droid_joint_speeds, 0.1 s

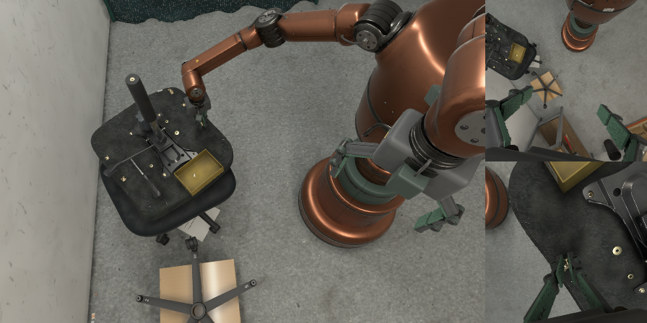R joints -4 61 -1 55 -110 67 -95, 323 -723 608, 0 0 -100, 87 -49 0, 11. L joints 123 30 -60 68 115 -115 75, 553 -43 1329, 0 0 -100, 0 100 0, 138. Torso joints 380. Camera 819 -111 1817, -34 -26 -90, -61 79 0

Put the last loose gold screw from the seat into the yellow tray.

[-0.26, 0.29, 0.14, 0.44, 0.20, 0.18, 0.24, 1.00, 0.00, 0.00, 0.00, 0.00, 0.00, 0.00, 0.00, 0.00, 0.000]
